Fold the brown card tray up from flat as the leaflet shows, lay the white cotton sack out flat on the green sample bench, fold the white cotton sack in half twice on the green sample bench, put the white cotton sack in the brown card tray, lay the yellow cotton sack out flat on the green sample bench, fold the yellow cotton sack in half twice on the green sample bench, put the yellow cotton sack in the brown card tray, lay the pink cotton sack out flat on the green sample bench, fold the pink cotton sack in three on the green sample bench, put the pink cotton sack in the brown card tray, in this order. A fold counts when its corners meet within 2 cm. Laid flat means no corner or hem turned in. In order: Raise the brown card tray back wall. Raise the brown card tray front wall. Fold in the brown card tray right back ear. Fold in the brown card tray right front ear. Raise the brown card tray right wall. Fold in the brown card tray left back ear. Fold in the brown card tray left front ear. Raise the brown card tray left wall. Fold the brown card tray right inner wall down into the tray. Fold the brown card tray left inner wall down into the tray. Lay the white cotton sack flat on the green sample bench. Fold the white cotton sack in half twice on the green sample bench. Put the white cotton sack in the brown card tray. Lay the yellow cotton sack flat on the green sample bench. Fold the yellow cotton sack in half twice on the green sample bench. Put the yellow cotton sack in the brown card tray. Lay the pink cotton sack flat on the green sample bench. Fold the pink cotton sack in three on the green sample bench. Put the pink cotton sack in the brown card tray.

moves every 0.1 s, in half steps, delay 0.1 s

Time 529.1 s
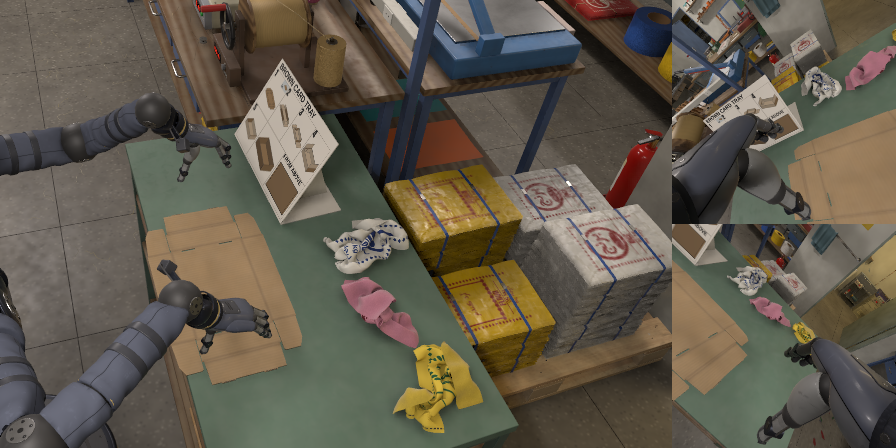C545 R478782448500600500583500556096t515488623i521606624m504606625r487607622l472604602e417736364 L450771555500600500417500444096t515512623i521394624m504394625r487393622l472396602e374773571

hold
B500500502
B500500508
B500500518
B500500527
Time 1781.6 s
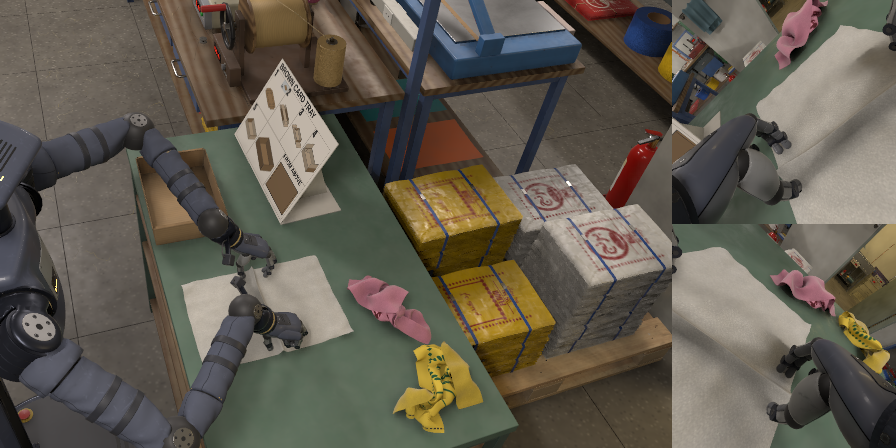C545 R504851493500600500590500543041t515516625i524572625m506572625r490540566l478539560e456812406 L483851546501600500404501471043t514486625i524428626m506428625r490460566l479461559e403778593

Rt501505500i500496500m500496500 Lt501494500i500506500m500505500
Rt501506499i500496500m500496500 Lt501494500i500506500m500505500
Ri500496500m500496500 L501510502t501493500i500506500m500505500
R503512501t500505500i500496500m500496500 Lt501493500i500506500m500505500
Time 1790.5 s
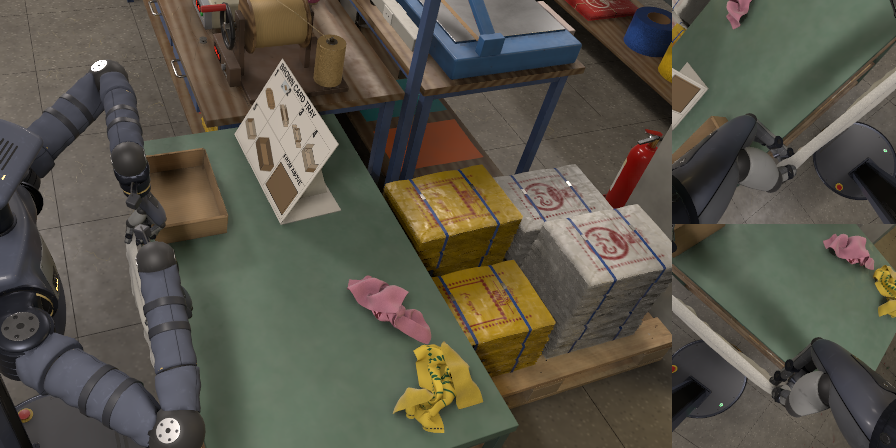C545 R436799466452586482574551543000t516536624i526547625m502547624r490543556l478542551e461770390 L415799520452586482416449483000t515465625i526454624m508450626r490457556l478458551e388747601

hold
hold
hold
hold
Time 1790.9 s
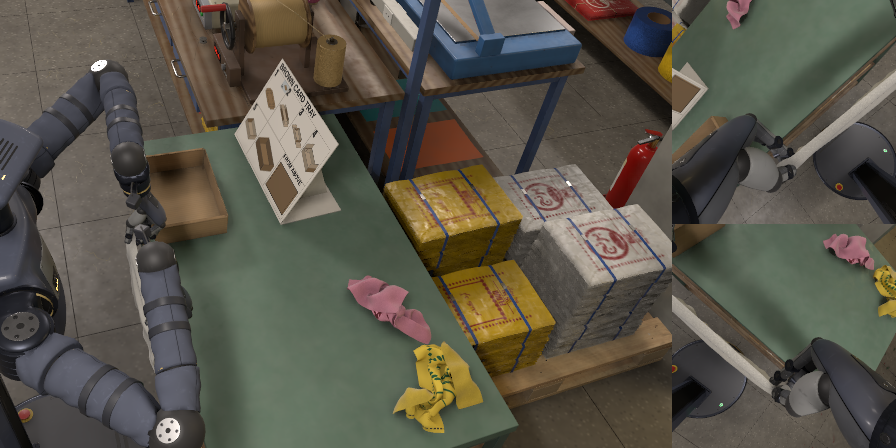C545 R436799466452586482574551543000t516536624i526547625m502547624r490543556l478542551e461770390 L415799520452586482416449483000t515465625i526454624m508450626r490457556l478458551e388747601

R500518500499500503500 L503520501499498503500
R500540500498500505500 L503540501
R501564502498500505500 L502564499498500505500
R503580501498500505500 L503580501496500506500
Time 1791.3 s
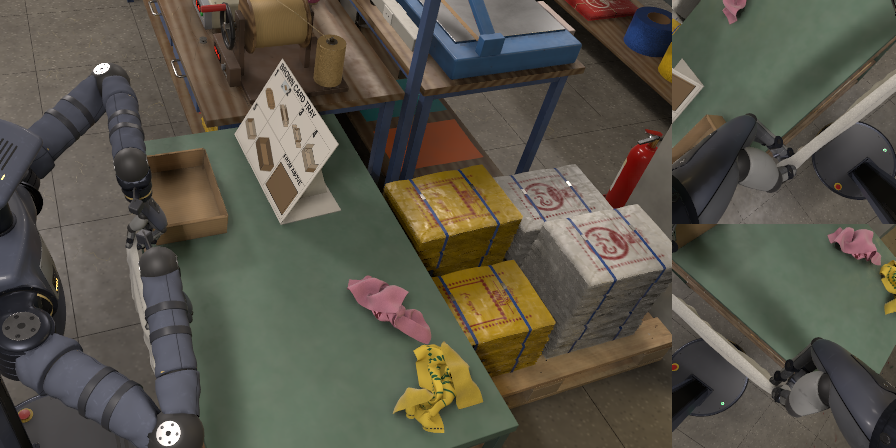C545 R436804466450584481573553543000t516536624i526547625m502547624r490543556l478542551e460772389 L415804520450585481417447483000t515465625i526454624m508450626r490457556l478458551e389749601

R506584504 L505584502
R513580507 L513580504500500500500
R531568513504500491500 L533568512504500491500
R553556520508500480500 L553554520508500480500e507520496
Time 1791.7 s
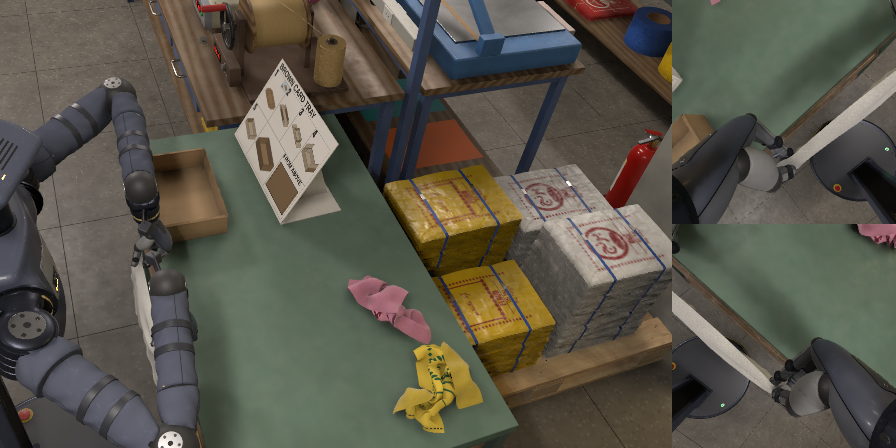C545 R438821467448583480572555543000t516536624i526547625m502547624r490543556l478542551e459781387 L417822521448583481418445483000t515465625i526454624m508450626r490457556l478458551e391760602

R562548525510500475500e497514499 L562546525510500475500e504512498
R566544527511500472500 L565542525511500472500
R568538528511500472500 L568540528509498473500
R570536527510502475500 L570536527510500475500
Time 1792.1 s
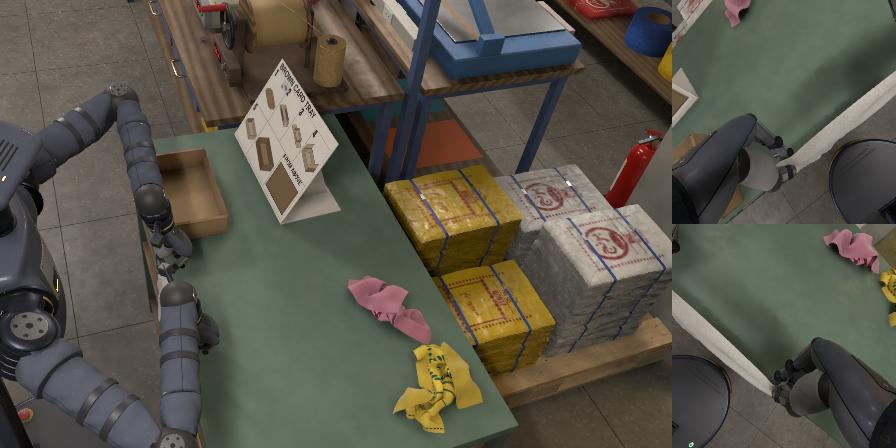C545 R452832473464592486580538546000t516536624i526547625m502547624r490543556l478542551e458785387 L431832526464592487409462480000t515465625i526454624m508450626r490457556l478458551e393764601

R573530528511502477500 L573530528510500475500
R575528529511500477500 L574526530508500476500e508510494
R575526529509500478500 L574524532509500478500e510512493
R575524529509500478500 L574522532509498478500e512518492
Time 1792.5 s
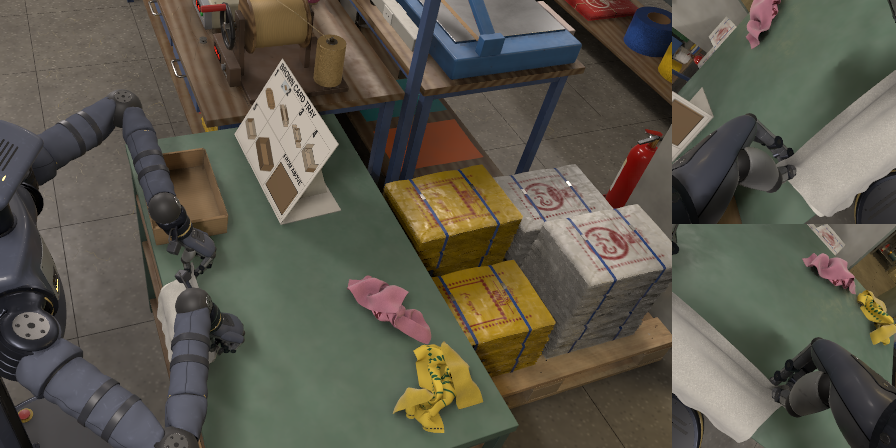C545 R468838479480598493585521548000t516536624i526547625m502547624r490543556l478542551e458789389 L448838533481598493405479479000t515465625i526454624m508450626r490457556l478458551e394767601

R573524528509500478500 L571522529509498478500e512518494
R569522525509500478500e503510505 L567522526507500478500e510518493
R562520525507500478500e504504503 L562520525508500480500e510518493
R558518522508500480500e503512514 L559516524508500480500e509518491
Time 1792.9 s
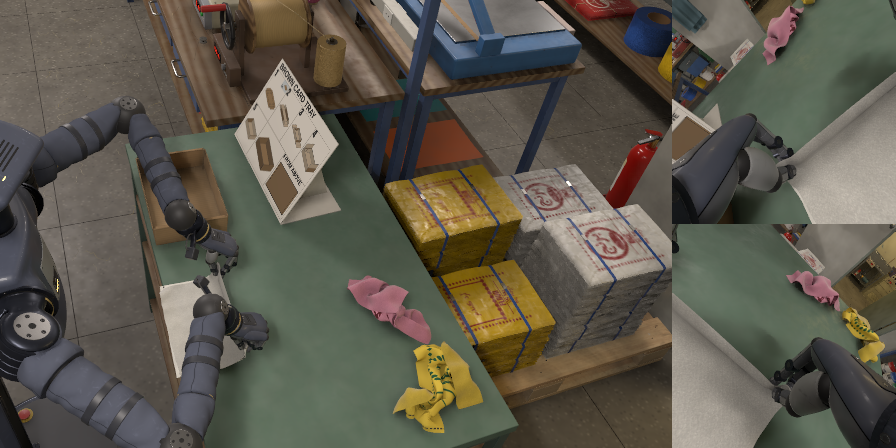C545 R484843485496600498587505548000t516536624i526547625m502547624r490543556l478542551e459791392 L463843539495600498403495477000t515465625i526454624m508450626r490457556l478458551e397771599

R558516522508500480500e500520513 L557516523506500481500e510518493
R557518523507500483500 L557516523506500481500e511520490
R558518522507500483500 L557516523508500480500e511518490
R556518521508500480500 L554516522506500481500
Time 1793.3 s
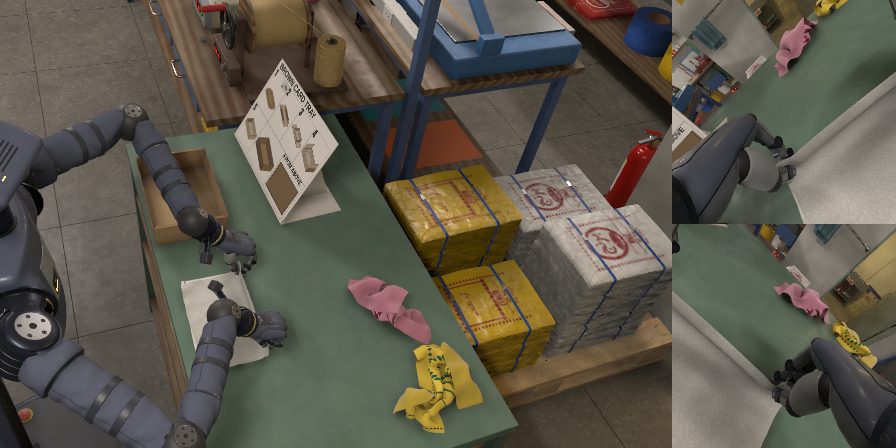C545 R497846490508600503587491549000t516536624i526547625m502547624r490543556l478542551e460794395 L476846544509600504403509478000t515465625i526454624m508450626r490457556l478458551e399774597

R544514516507500483500 L545514518506500486500
R531510511503500489500 L531510513503500489500
R517506507502500495500 L517504507
L504502503501500497500
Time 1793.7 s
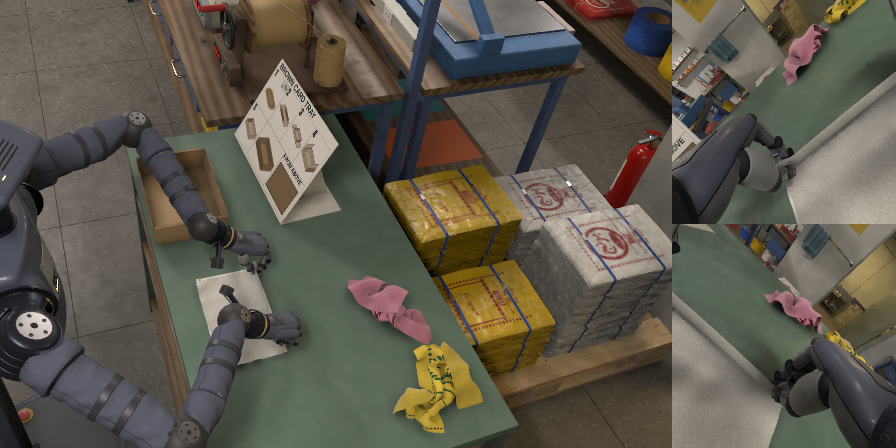C545 R506848493518598507586481548000t516536624i526547625m502547624r490543556l478542551e460797398 L485848547518598507404519478000t515465625i526454624m508450626r490457556l478458551e401778595

hold
L500500500
hold
hold
R502502499 L501500502
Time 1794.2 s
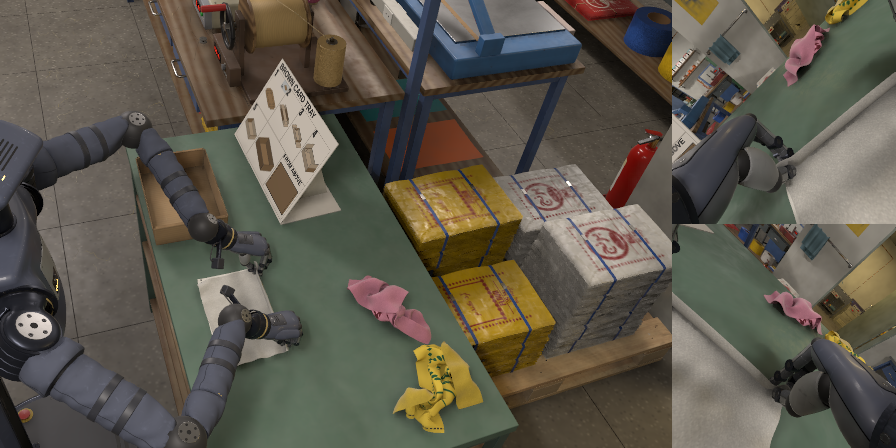C545 R506848493518598507586480548000t516536624i526547625m502547624r490543556l478542551e460798399 L485848547519598507404520478000t515465625i526454624m508450626r490457556l478458551e401779595

R501502497
hold
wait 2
R503502501t501519493i495493497m503494496r500500501 L502500504t502478491i496506497m497509494
R505502502501500497500t500504498i498504501m503506500r500499502l501498502 L504500503501500497500t501493497i498494501m498496498r500502503l501502502
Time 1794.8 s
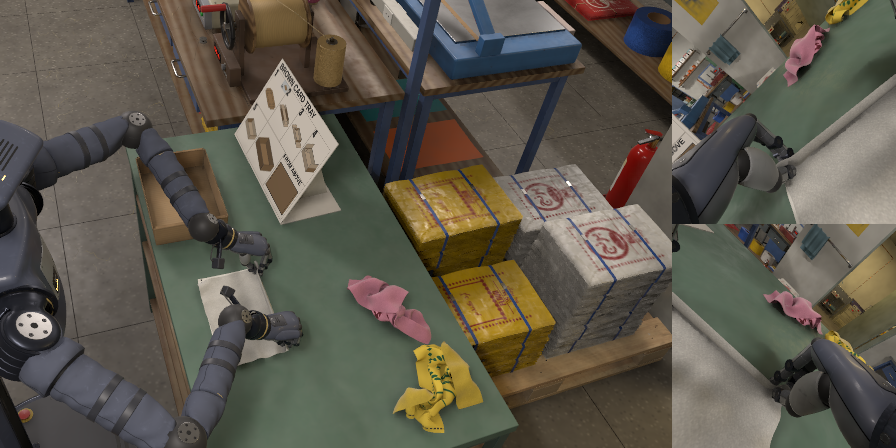C545 R506849493518598507586480548000t516536624i526547625m502547624r490543556l478542551e460798399 L486848547519598507404520478000t515465625i526454624m508450626r490457556l478458551e401779595

R508502503t499488500i499520501m503522501r500499505l501498506 L506502504t500510499i499479502m499480500r500501505l500501504
R510502502501500497500t499482501i499524501m501522501r500498505l501498508 L508504503t501516500i500473501m499479500r500502506l500502505
R509502504501500497500t499481501i500524499m501522501l500499506 L508502503501500497500t500518501i499476499m499479501
R507502505501500497500t500490500i499512499m500511500r500500502 L508502503i499487499m499490500r500500502l500500502
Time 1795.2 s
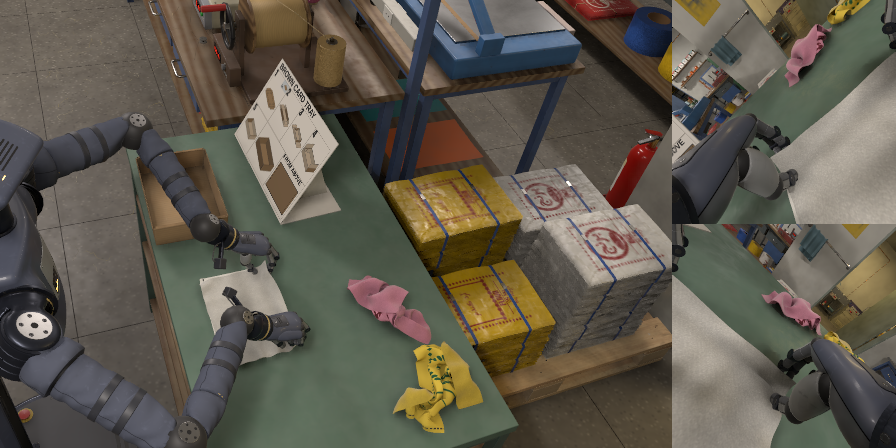C545 R508849494520598508585479548028t515525624i525568626m506568625r490541561l479539558e460798399 L487849548520598508405521478029t515476624i524433626m507432625r490459562l478460556e401779595

R509504504501500497500t500493500m500505500r500500502 L511502503501500497500t500504500r500500502l501500502
R512504505501500497500i499500500r500500502 L514504506501500497500t500502500
R522504509503500496500t500496500r500500502 L522504509502500495500r500500502l501500502
R533504512504500494500r500500502 L531504513504500494500t500501500r500500502l500500502
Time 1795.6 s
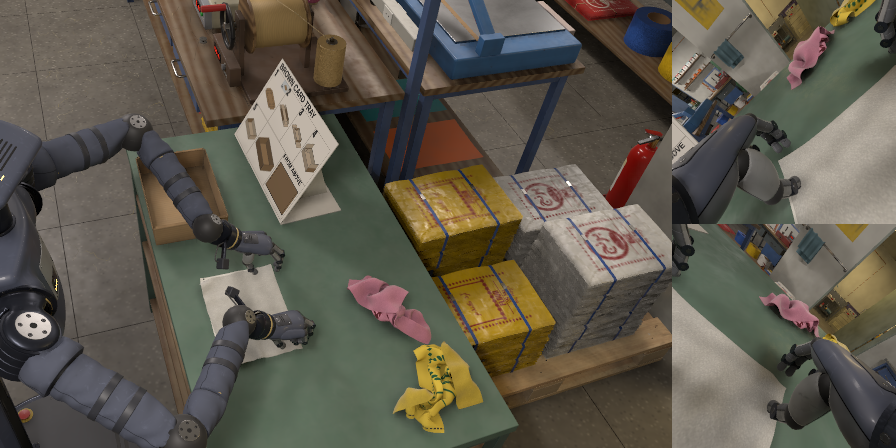C545 R511849495522597508585477548043t515518624i524576625m506576625r490541564l478539559e460799400 L490849549522597509405524478042t515482624i523424626m506425625r490459564l479461558e402780594

R539502514503500492500t500498501 L537500515504500494500e512500489
R537496515503500492500t500499501r500499501 L539492514501500493500e512496489
R526468511501500497500r500499501 L529466512501500497500e507480496
R509442504500500504500t500501500 L508440507497500504500e497456508
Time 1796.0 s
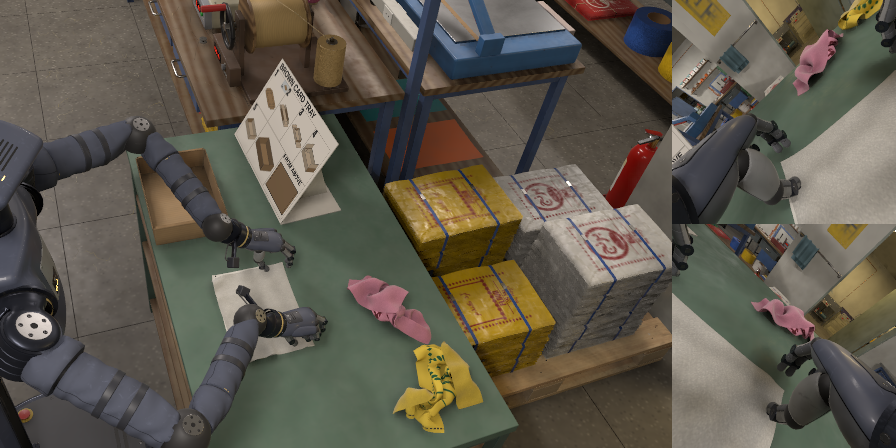C545 R518848497526596510584472547045t515516625i524575625m506576625r490541566l479539559e461799404 L498847552526596510406528479043t515482624i523424626m506425625r490459566l478461560e404780592

R476434483496500513500t500502500e510456484 L469434496495500512500t500499500
R443444464492498520500t500502500e502450465 L433444487492502520500
R423454454490498525500t500502500m500499500 L412456482490502525500
R414466450489498528500 L403466482489502528500
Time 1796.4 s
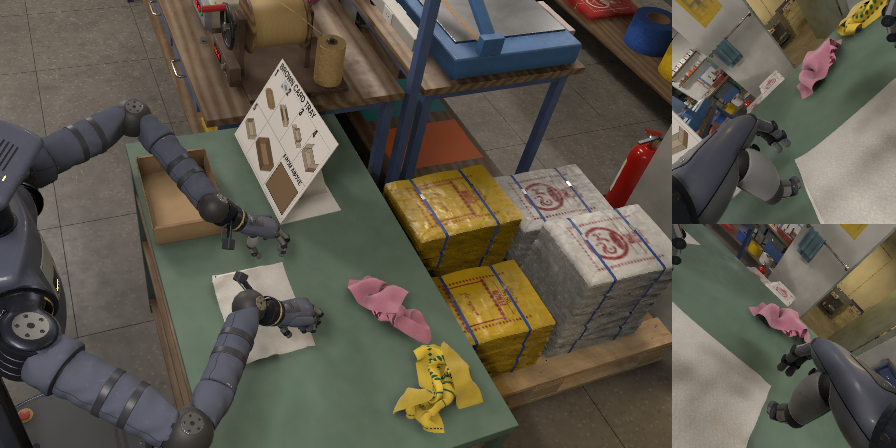C545 R511835493516599506586483548043t515517625i524575625m506576625r490540566l479539559e463791400 L489835551516599506404517478042t515482624i523424626m506425625r490459566l478461560e401770595

R414468450488498529500 L401468481490504530500
R413468448488496529500 L400468479489504531500
R412468446488496529500 L400468479488502529500e460468523
R416470449489498528500 L402468480489502528500e463470519
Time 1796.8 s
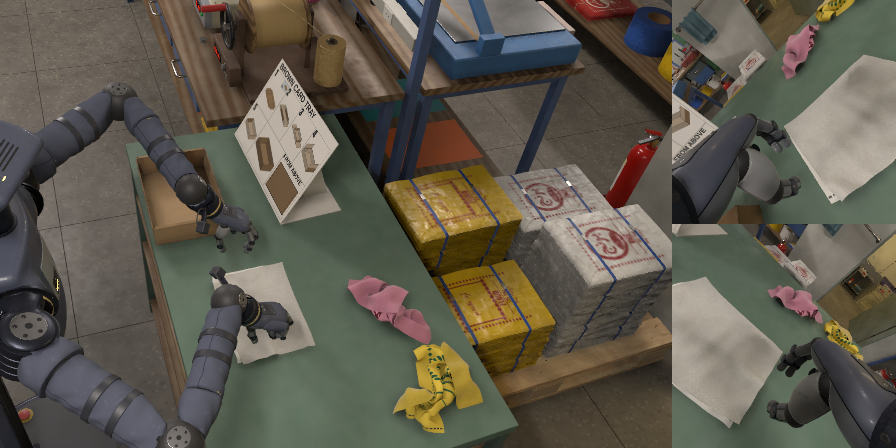C545 R491828481495600499586505550042t515518625i524575625m506575625r490540566l479539559e460785391 L466828547496600498402495480042t515482624i523424626m506425625r490459566l478461560e392763602

R432476458489498523500 L420474485492502524500e472476512
R450482472493498517500 L444484488494502519500
R475490486497500511500 L472492494
R493498495498500505500
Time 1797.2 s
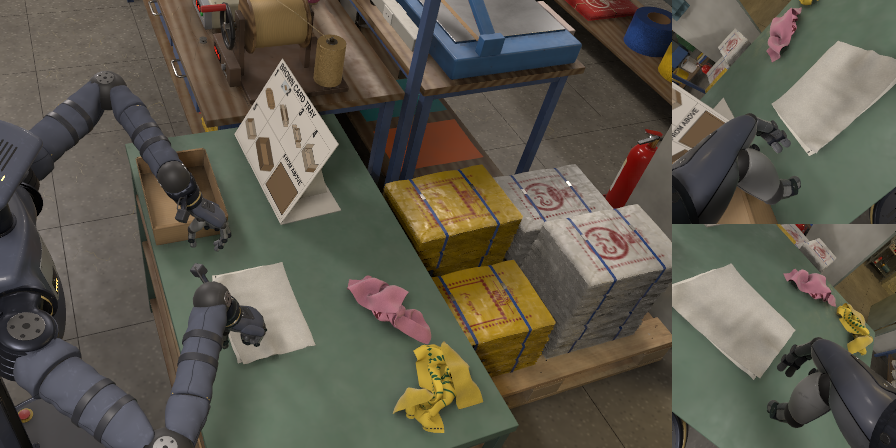C545 R477823473481598493584520551042t515518625i524575625m506575625r490540566l479539559e457780384 L451823543481598493404480482042t515482624i523424626m506425625r490459566l478461560e386758605

L500500500
hold
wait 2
R498498501
hold
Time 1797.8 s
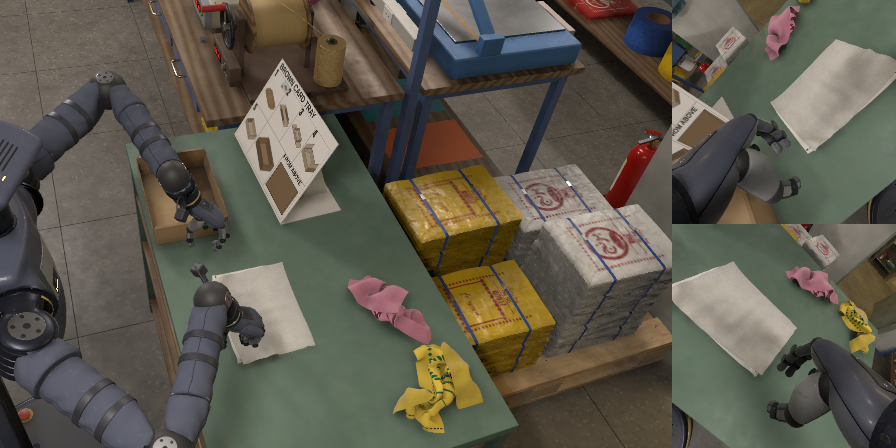C545 R477823473480598492584521551042t515518625i524575625m506575625r490540566l479539559e457780384 L450823543480598493404479482042t515482624i523424626m506425625r490459566l478461560e385758605

hold
hold
R497502508501490497500t500492500i500508500m500509500 L517502498499510498500t500509500i500492500m500491500
R494506519503476496500t500489500i500511500m500511500 L536506495500524496500t500511500i500489500m500489500
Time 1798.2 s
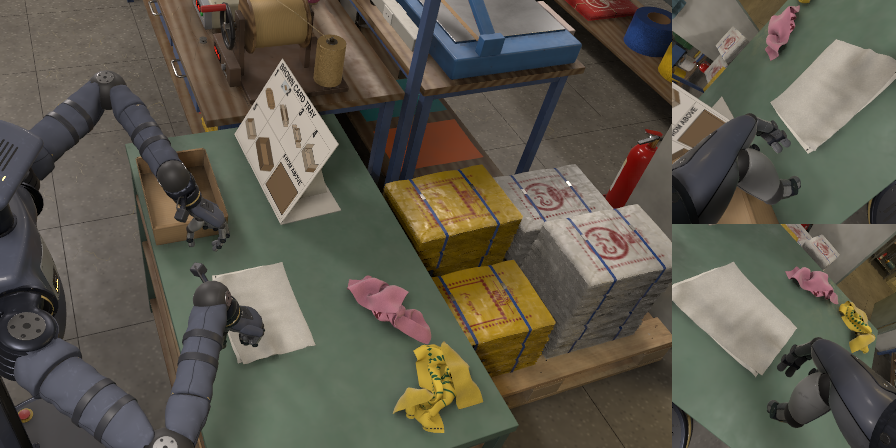C545 R477823473480598492583521551042t515518625i524576625m506575625r490540566l479539559e457780384 L451823543480598493404479483043t515482624i523424626m506424625r490459566l478461560e385758605

R492510529504464495500 L558510491501538493500
R491514536505454493500e505504511 L573512490500548491500
R490514539505450493500 L581512488502552490500
R491512540507450492500m500501500 L581514488501554488500
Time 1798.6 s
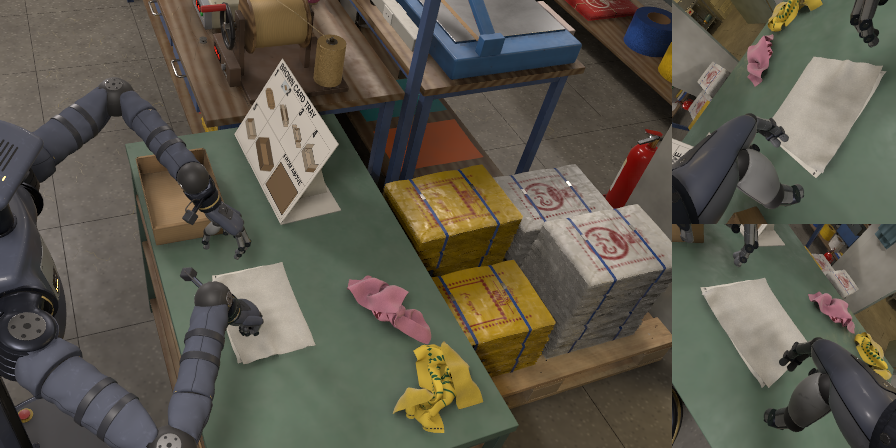C545 R475825480487599490565516574063t515508625i524586625m506586625r490540566l479539559e458781386 L464825542484599499402484512064t515492624i523414626m506414625r490459566l478461560e390760603

R490514541507450492500 L579516487499554489500e544520471
R490518543508450494500 L578518485499552489500
R492524547507448496500 L571522477497552490500
R493530553508448498500 L565530469495552491500
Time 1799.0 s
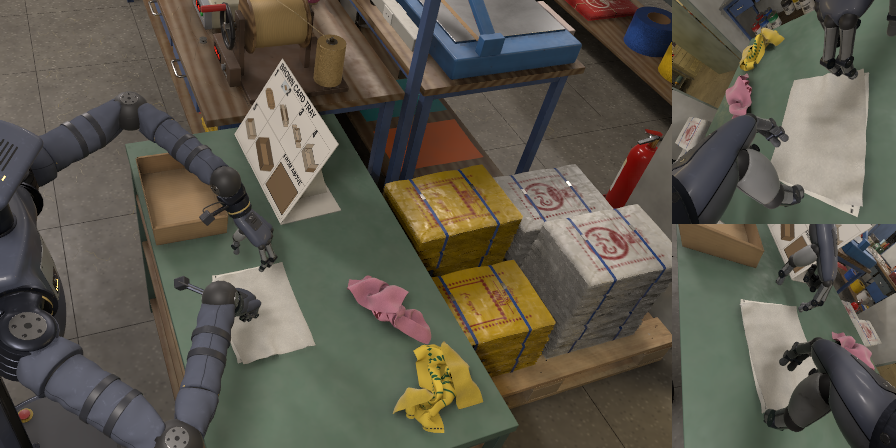C545 R474829489496600492533509594064t515507625i524586625m506586625r490540566l479539559e460784390 L482829538491600504414491550064t515493624i523414626m506414625r490459566l478461560e400765596

R494532559509448500500 L562534468494552492500
R495534561509446500500 L560534467495552494500
R494536559509446500500 L561536466495550494500
R495534556511448499500 L559536466494550492500
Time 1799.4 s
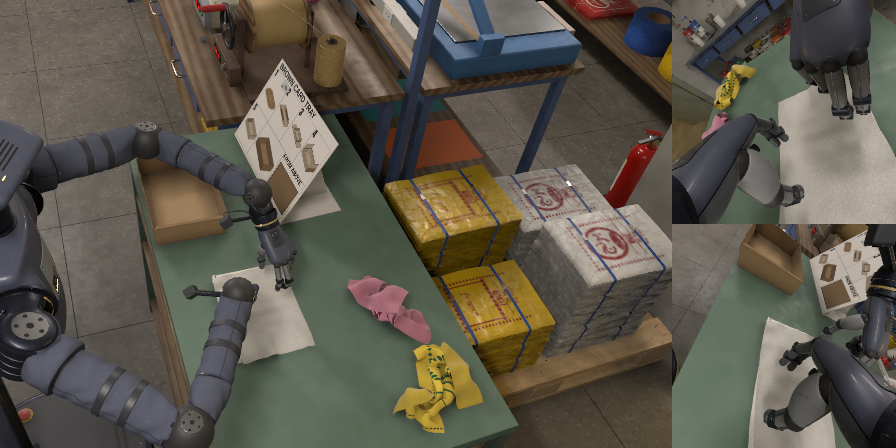C545 R473836502498600497493503600064t515507625i524586625m506586625r490540566l479539559e463789400 L495836531496600502439497579064t515493624i523414626m506414625r490459566l478461560e411777585

R497536547509456500500 L548538471495542494500
R498538535506468499500 L535538480495530496500
R498542519504484498500e499518525 L518542491498516496500
R498540505502494499500e497514508 L505542497
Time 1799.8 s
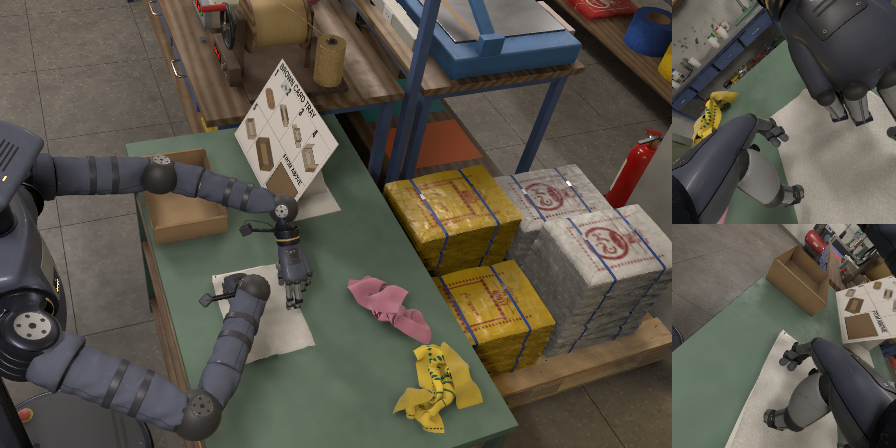C545 R472844512498600502465498594064t515507625i524586625m506586625r490540566l479539559e465796412 L505844525500600497463502593064t515493624i523414626m506414625r490459566l478461560e422786564

R498534501e496512502 L499534503
R497526499e496510502 L499524503
R502512499e497506499 L501514502
R501506497
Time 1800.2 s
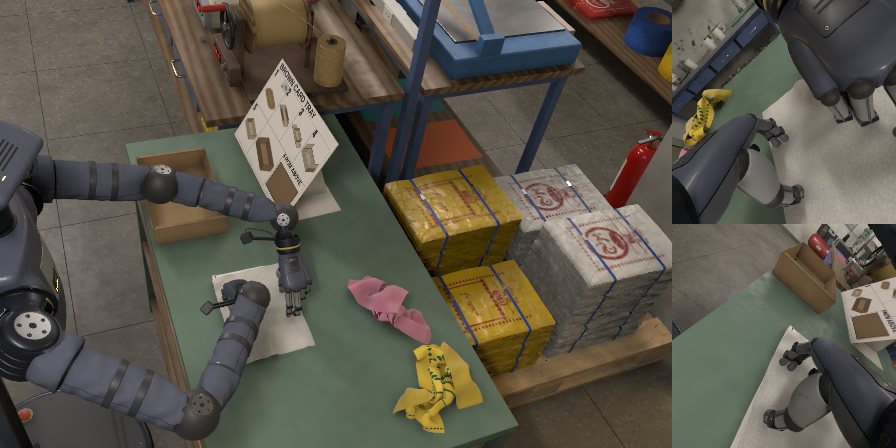C545 R472850512499600502464497593065t515507625i524586625m506586625r490540566l479539559e464798414 L505851525500600498464502593064t515493624i523414626m506414625r490459566l478461560e423790559

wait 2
R502506499t501501500
hold
Lm501500500
R502508499498500501500
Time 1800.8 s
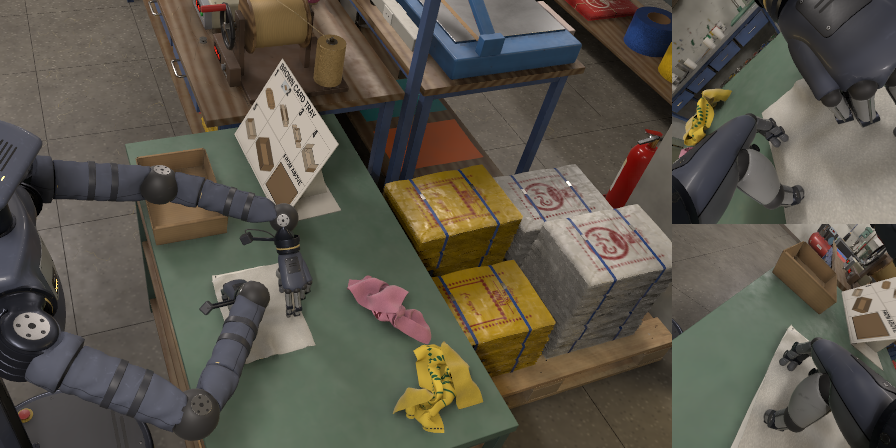C545 R472850512499600502464498593064t515507624i524586625m506586625r490540566l479539559e464798414 L505851525500600498464502593065t515493624i523414626m506414625r490459566l478461560e423790559

L501506502501500502500
R502510499t501501500
R502510499500502500500
Lt500499501
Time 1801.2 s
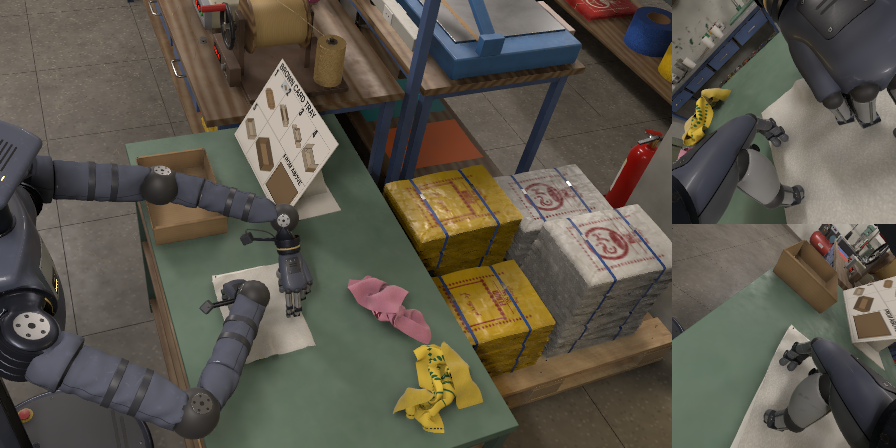C545 R472851512499600501464499593065t515507624i524586625m506586625r490540566l479539559e464798414 L505851525500600499464501593065t515493624i523414626m507414625r490459566l478461560e423789558

hold
hold
Lm499500500
Rt501502500 Lt500494500i500503500m499504500l501500499
Lt501485499i500508500m499508499r500500497l501500497
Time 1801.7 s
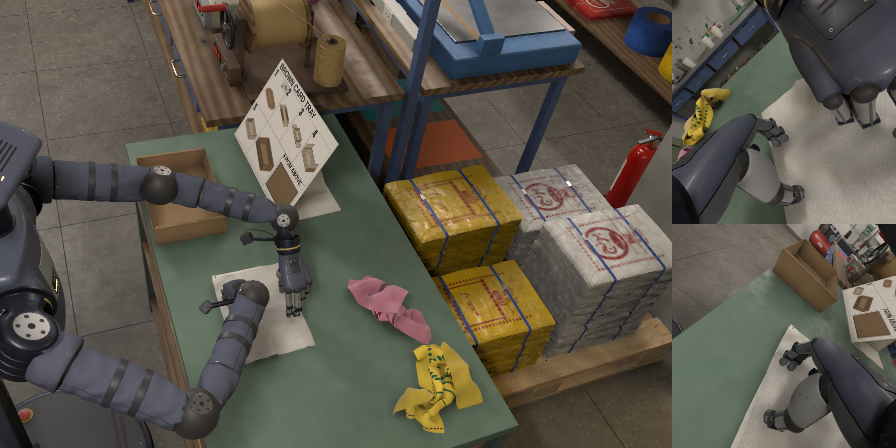C545 R472851512500600501464499593065t515507624i524586625m506586625r490540566l479539559e464798414 L505851525500600499464501593064t515493625i523414626m506414625r490459566l478461560e423789558

Rt501506500i500495500m500495500 Lt501476497i499512499m500512498
Rt500506500 Lt501480497i500510499m500510498r500500497
Rt500506500i500495500m500495500 Lt501486497i500510499m500510499r500500497l501500498
Rt500506500i500495500m500495500 L501506502i500508499m500508500l501499498
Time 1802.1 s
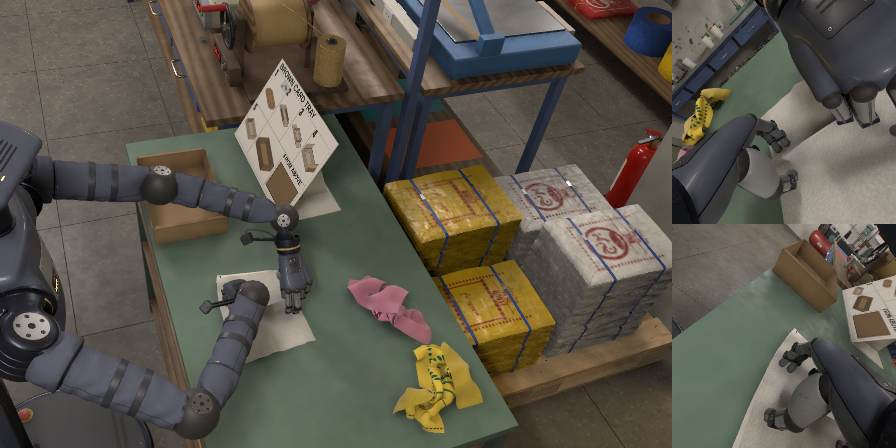C545 R472851512499600501464499593059t515509624i524583625m506582625r490540566l479539559e464798414 L505851525500600499464501593031t516471622i523425625m506426623r490460562l479461557e423790558

Ri500495500m500495500 Lt500497500i500507500r500500497l500499498
Rt500506500i500495500m500495500 L501506502i500505499m500504500r500499497l500500498
Ri500495500m500495500 L501508502t500498500i500505500m500504500l500500498
Rt500505500i500495500m500495500 Lm500504500r500499497l500499498
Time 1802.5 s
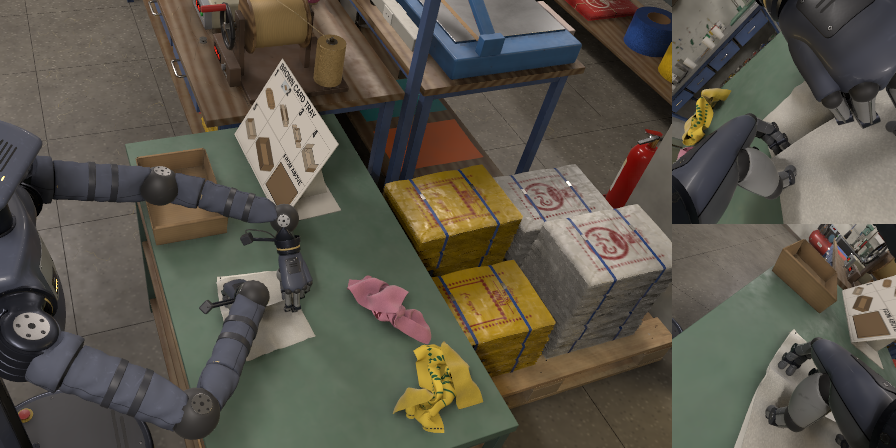C545 R472851512500600501465499593050t515512624i524579625m506577625r490540566l479539559e464798414 L505851525500600498464502593019t516467622i523433624m506434623r490459559l479460554e423790558

Rt500505500i500495500m500495500 Lt500498500i500503500l500499498
R501512497i500495500m500495500 Lt500498500i500503500m500502500r500499498
Rt501505500i500495500m500495500 Lm500502500r500499499l500499499
Ri500495500m500495500 Lt500498500i500503500m500502500
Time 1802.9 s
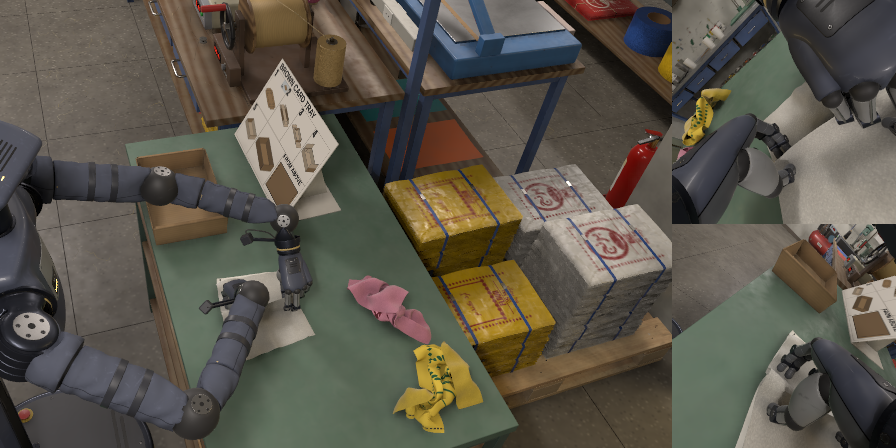C545 R472851512500600501465499593042t514515624i524573625m506571625r490540566l479539559e464798414 L505851525500600498464502593013t516465622i523437624m506438623r490458556l478459552e423790558

Rt501505500i500496500m500495500 Lt500498500m500502500r500499499
Ri500496500m500495500 Lt500498500i500502500m500502500
Rt501505500i500496500m500495500 Lt500498500i500502500m500502500
R502510499i500496500m500495500 Lt500497500m500502500
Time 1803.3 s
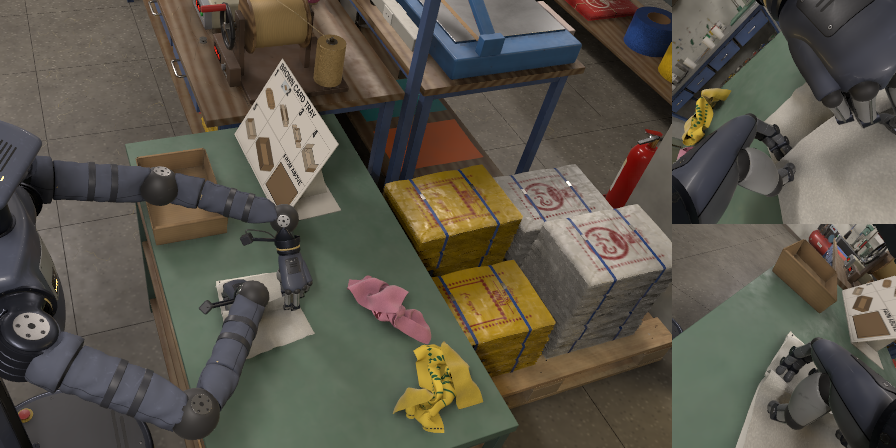C545 R472851512500600501465499593033t515518624i524568625m506565625r490540566l479539559e464798414 L505851525500600498464502593009t516464622i523439624m506440623r490457556l478458551e423790558

Rt500505500i500496500m500495500 Li500502500
Rt500504500i500496500m500495500 Lm500502500
Rt500505500i500496500m500495500 Lt500497499i500502500
Ri500496501m500495500 Li500502500m500502500
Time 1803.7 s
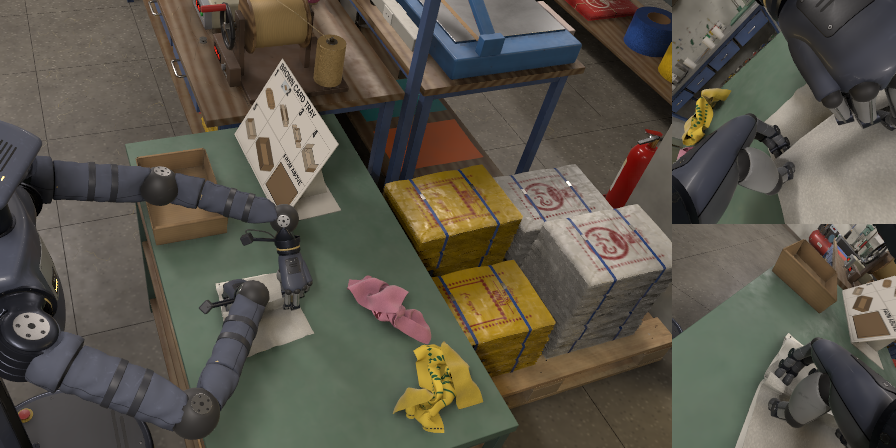C545 R472851512500600501464499593025t515521624i524563625m506559625r490540566l479539559e464798414 L505851525500600498464502593006t516462622i523441624m506442623r490457556l478458551e423790558

R501512497t500505501i500496501m500495500
Rt500506500i500495500m500494500 L499508503m500502500
Rt500507500i500493500m500494500 Lt500497500i500501500
Rt501508499i500493499m500494499
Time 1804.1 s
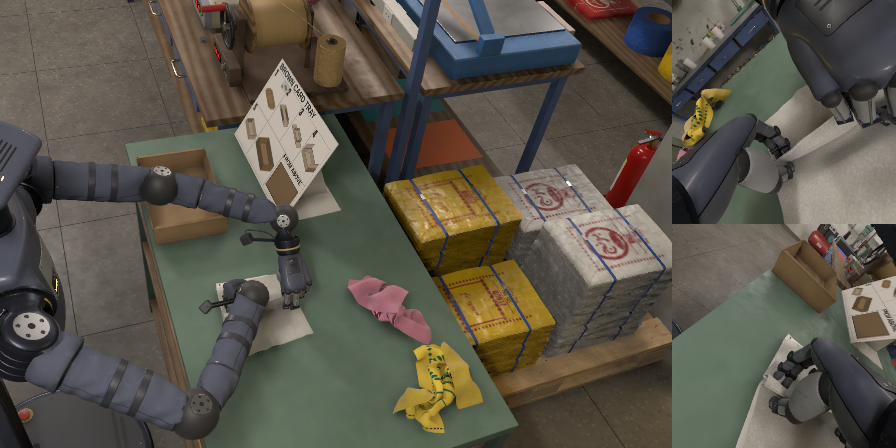C545 R472850512500600501465498593017t514524625i524559626m506553626r490540566l479539559e464798414 L505851525500600498464502593004t516461622i523443624m506443623r490457556l478458551e423790558

Rt501508499i500498499m500494499
Rt501508499 Lt500497499i500502500m500502500
Rt501506499i499496499m499497499 Lt500496499
Rt501510498i499493499m499496498r500500498l500500498
